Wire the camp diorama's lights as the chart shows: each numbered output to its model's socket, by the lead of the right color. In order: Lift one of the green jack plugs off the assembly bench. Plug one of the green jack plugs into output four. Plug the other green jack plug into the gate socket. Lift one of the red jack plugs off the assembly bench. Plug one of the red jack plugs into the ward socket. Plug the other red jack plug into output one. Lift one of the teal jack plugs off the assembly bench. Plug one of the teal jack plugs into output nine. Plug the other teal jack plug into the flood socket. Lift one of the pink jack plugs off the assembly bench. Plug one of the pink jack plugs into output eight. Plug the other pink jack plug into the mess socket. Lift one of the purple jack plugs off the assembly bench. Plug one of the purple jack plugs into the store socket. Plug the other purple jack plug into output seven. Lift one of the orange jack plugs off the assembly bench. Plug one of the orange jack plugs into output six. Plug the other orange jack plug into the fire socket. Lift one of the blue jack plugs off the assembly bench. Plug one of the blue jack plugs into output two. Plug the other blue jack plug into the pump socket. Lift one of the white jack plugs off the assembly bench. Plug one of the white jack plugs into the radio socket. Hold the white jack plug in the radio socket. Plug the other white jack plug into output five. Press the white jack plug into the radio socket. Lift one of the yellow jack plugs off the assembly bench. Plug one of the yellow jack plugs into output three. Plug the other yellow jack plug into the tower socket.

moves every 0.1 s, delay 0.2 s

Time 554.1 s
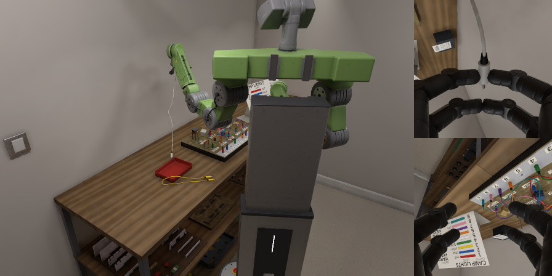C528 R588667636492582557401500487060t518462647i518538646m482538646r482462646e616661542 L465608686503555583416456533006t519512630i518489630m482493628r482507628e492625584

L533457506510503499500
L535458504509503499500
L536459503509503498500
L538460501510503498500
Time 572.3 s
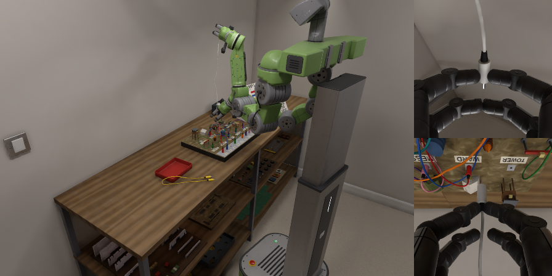C528 R515682664447576538444502417001t518491647i518508647m482513646r482489646e614665613 L523554668476491597409466475006t519512631i518489630m482493629r482507628e548632583

R502499523499502505500 L486533497498494476500i501506496
R506498524500502503500 L487535497498494475500t500495498i501508496m500502499r500498499
R509497524 L488536498497494476500t500494497i501509495m500504498r500497498
R510497523500502500500 L489535499497494476500t500493496i501510494m500505497r500495497
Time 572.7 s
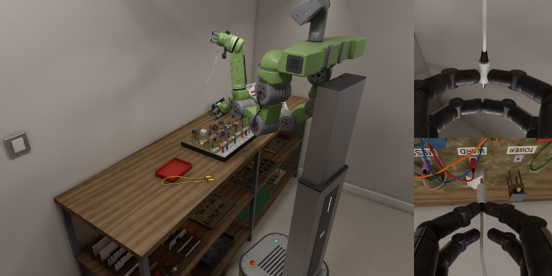C528 R514682671443573538442497419001t518491647i518508647m482513646r482489646e614665615 L518564667470500595405488470006t519512631i518489630m482493629r482507628e549635580

R510497523 L490535499498493476500i501512493m500506496
R510498522501502500500 L490536499498492476500t500492495i501513492m500506496r500493496
R511499523501501499500 L490536500497492476500i501513492m500507496
R512500523 L491536501497491477500t500491494i501513492
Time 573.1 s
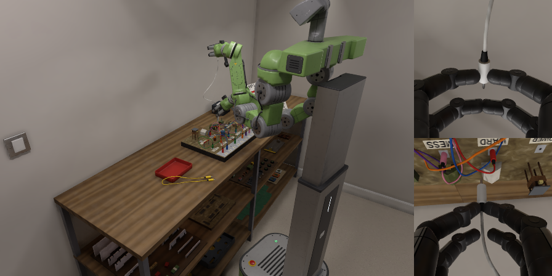C528 R518682682443572539440497420001t518491647i518508647m482513646r482489646e614664619 L512580667464515592410521462006t519511631i518489630m482494628r482506628e551639576

R511501522500501499500 L492537501497491477500i501513492
R511502522 L492539501497490477500t500493495i501511493m500505497r500495497
R511502522501500499500 L493537501497490477500t500492495i501513493m500506497r500494497
R512503522 L494538501497489477500i501513492m500507496r500493496
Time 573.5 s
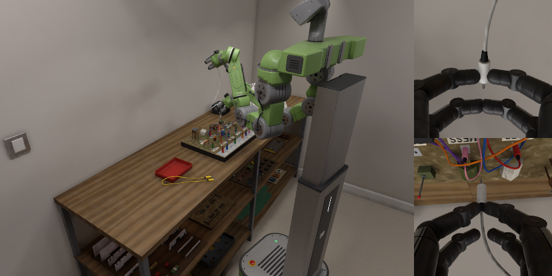C528 R522682692445573541439498421001t518491647i518508647m482513646r482488646e614663623 L508597667461531587428548450006t519511631i518489630m482494628r482506628e552640573

R512504522 L495538501497489478500i501512493m500506497r500494497
R511505521501499500500 L496539502497488478500i501513492m500507496r500493496
R511506521501499501500 L496538501496488479500i501513492
R511507522 L496538501496487479500i502513492
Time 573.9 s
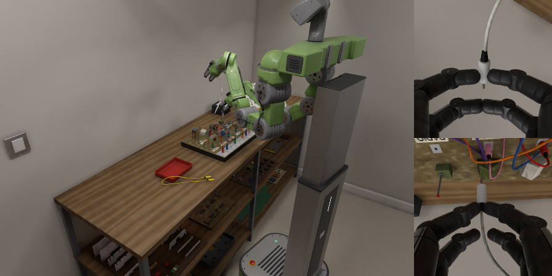C528 R527684702445573541439499421001t518491647i518508647m482513646r482488646e615663627 L505614668461548579457566438006t519511631i518489630m482494628r482506628e552641572

R511507521501500501500 L497537500496487479500i502513492
R512508520502499501500 L498538500496486479500i502512493m500506497r500494497
R511511518502499502500 L499537499495486480500i502513492m500507496r500493496
R510513516502500502500 L499537498495486480500i502513492
